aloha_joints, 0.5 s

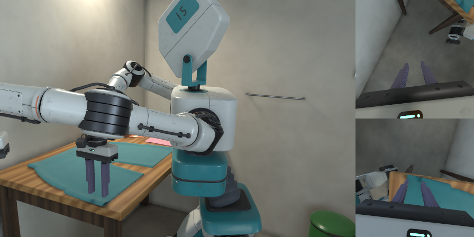R joints 117 -15 -115 79 -56 66 12, 375 132 843, 0 0 -100, 94 -35 0, 43. L joints 118 49 -117 64 -72 94 -57, 543 420 948, 0 0 -100, -93 -36 0, 42. Torso joints 261. Base. Camera 107 937 1290, 2 -97 -23, -100 -3 4
[2.063, 0.849, -2.037, 1.118, -1.251, 1.636, -0.994, 0.33, 2.041, -0.270, -2.012, 1.386, -0.974, 1.158, 0.210, 0.34, 0.261, 0.000, 0.000, 0.000]

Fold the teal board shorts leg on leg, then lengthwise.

[2.062, 0.850, -2.037, 1.119, -1.251, 1.636, -0.994, 0.33, 2.016, -0.282, -2.030, 1.374, -0.988, 1.141, 0.212, 0.34, 0.261, 0.000, 0.000, 0.000]
